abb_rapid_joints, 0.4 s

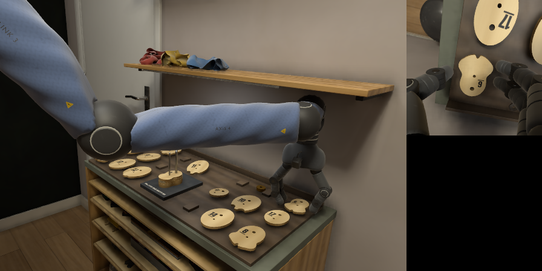R joints 29 20 42 63 -45 -98 -85, 744 -761 44, 1 -1 -100, 9 100 -1, 68, tips 0 -46 176, 15 44 178, -15 45 178. Torso joints 946. Base. Camera -33 -887 441, 83 47 -28, 50 -86 4
MoveAbsJ [28.7,19.9,42.1,62.7,-45.3,-97.7,-85.4], vmax, fine, tool0;
g_MoveTo 68.5;
Set_thumb [0.0,-46.4,176.5];
Set_index [15.2,44.4,177.6];
Set_middle [-15.2,44.8,178.2];
Set_torso [945.7];
Set_base [0.0,0.0,0.0];

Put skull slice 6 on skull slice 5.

MoveAbsJ [28.2,20.3,41.1,61.6,-44.7,-96.2,-84.7], vmax, fine, tool0;
g_MoveTo 69.1;
Set_thumb [0.0,-46.1,176.5];
Set_index [15.2,44.7,177.6];
Set_middle [-15.2,45.4,178.2];
Set_base [-0.3,0.1,0.0];
